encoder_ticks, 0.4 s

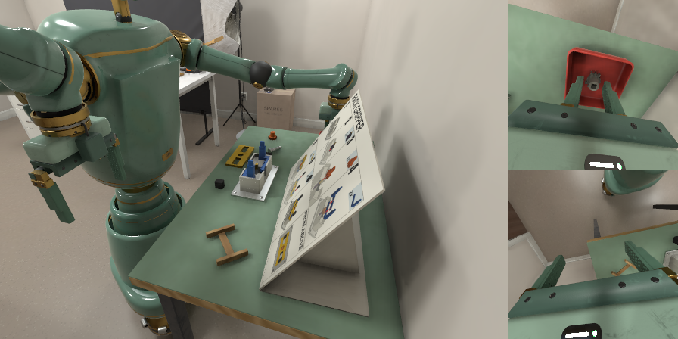R joints 36 132 -26 144 -83 74 -172, 287 -379 973, 0 0 -100, 0 100 0, 110. L joints 83 17 -47 41 91 -120 -35, 678 261 831, 0 0 -100, 100 -1 0, 36. Torso joints 231. Base. Camera 659 -643 1254, -25 80 -55, 96 29 -1
2462,3546,1754,3684,1100,2891,94,110,2988,2240,1510,2520,3080,684,1649,36,231,0,0,2048

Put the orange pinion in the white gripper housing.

2462,3546,1753,3684,1100,2891,94,110,2989,2242,1511,2524,3084,678,1655,36,231,0,0,2048
